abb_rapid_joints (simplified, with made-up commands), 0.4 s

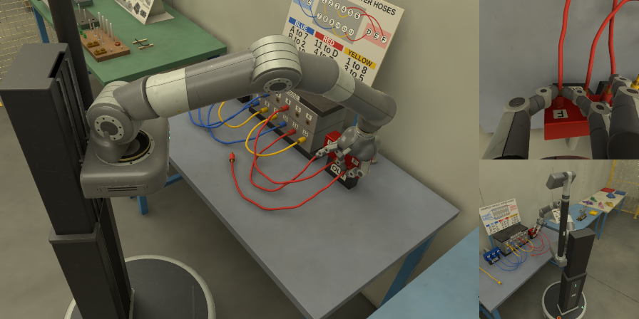R joints 14 60 32 74 -39 61 -121, 722 93 124, -1 16 -99, -53 84 14, 4, tips 0 -13 175, 30 99 175, 0 14 176, -30 95 176. Torso joints 866. Base. Camera 229 -830 1026, 11 73 -67, 99 -10 5
MoveAbsJ [14.5,60.3,31.9,74.1,-39.4,61.2,-121.1], v10, fine, tool0;
g_MoveTo 3.6;
Set_thumb [0.0,-13.4,175.0];
Set_index [30.3,99.3,174.8];
Set_middle [0.0,13.5,176.2];
Set_ring [-30.3,95.0,176.2];
Set_torso [866.0];
Set_base [0.0,0.0,0.0];

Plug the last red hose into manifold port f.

MoveAbsJ [14.5,60.4,31.9,74.0,-39.3,61.3,-121.3], v10, fine, tool0;
g_MoveTo 0.0;
Set_thumb [0.0,12.2,161.0];
Set_index [30.3,99.0,175.0];
Set_middle [0.0,-23.3,155.2];
Set_ring [-30.3,94.3,175.9];
Set_base [0.5,0.0,0.1];
